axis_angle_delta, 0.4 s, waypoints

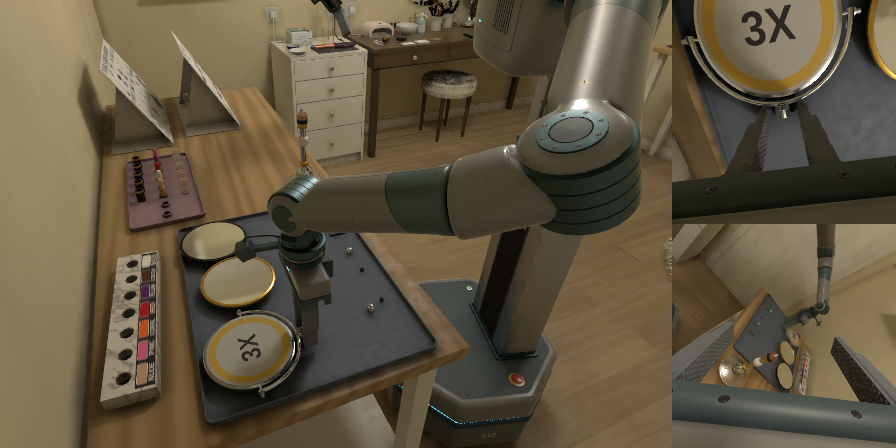R 435 -333 409, -10 94 -34, 61 32 72, 128. L 557 421 31, 0 0 -100, 26 -97 0, 36. Base. Camera 561 920 614, -9 -81 -58, -99 11 0

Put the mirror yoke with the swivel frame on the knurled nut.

right position: 0.0 0.0 0.0; rotation: -0.98 -0.05 -0.18 0.2
left position: -1.2 -2.6 3.9; rotation: 0.84 0.14 -0.52 10.8; gripper: 5.0
base: 0.0 0.0 0.0
